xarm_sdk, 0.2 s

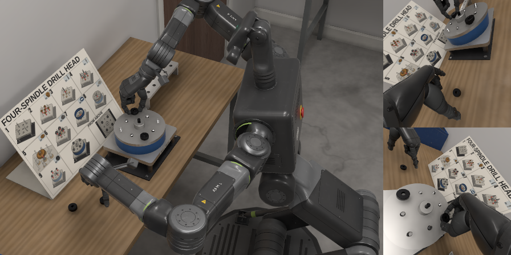R 474 15 131, 0 0 -100, 87 50 0, 12, tips 14 28 124, 16 64 125, 7 45 69, -10 42 62, -22 41 56. L 484 313 68, 0 0 -100, -53 85 0, 72, tips 15 12 123, 15 -106 124, 6 -44 74, -10 -40 66, -21 -39 60. Camera -45 1357 1391, 17 -71 -68, -97 -23 0
right.set_servo_cartesian([473.5, 14.8, 131.2, -179.9, -0.3, 120.0])
right.set_gripper_position(102)
right.move_thumb(13.8, 27.9, 124.2)
right.move_index(15.9, 64.1, 125.0)
right.move_middle(6.8, 44.9, 68.9)
right.move_ring(-10.4, 41.6, 61.7)
right.move_little(-21.8, 41.3, 55.6)
left.set_servo_cartesian([484.1, 312.6, 67.8, -180.0, -0.3, -147.8])
left.set_gripper_position(637)
left.move_thumb(14.8, 11.9, 122.8)
left.move_index(15.3, -106.1, 123.5)
left.move_middle(5.9, -44.1, 74.3)
left.move_ring(-9.7, -39.8, 66.3)
left.move_little(-20.9, -39.4, 59.7)

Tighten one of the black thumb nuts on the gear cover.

right.set_servo_cartesian([473.0, 15.4, 131.6, -179.9, -0.3, 120.0])
right.set_gripper_position(163)
right.move_thumb(13.7, 23.3, 124.2)
right.move_index(15.9, 69.3, 125.0)
right.move_middle(6.8, 44.9, 68.1)
right.move_ring(-10.4, 41.6, 61.8)
right.move_little(-21.6, 41.3, 55.7)
left.set_servo_cartesian([483.9, 312.7, 67.9, -180.0, -0.3, -147.8])
left.move_thumb(14.9, 12.0, 122.8)
left.move_index(15.5, -105.7, 123.6)
left.move_middle(5.9, -44.1, 74.2)
left.move_little(-20.7, -39.4, 59.8)
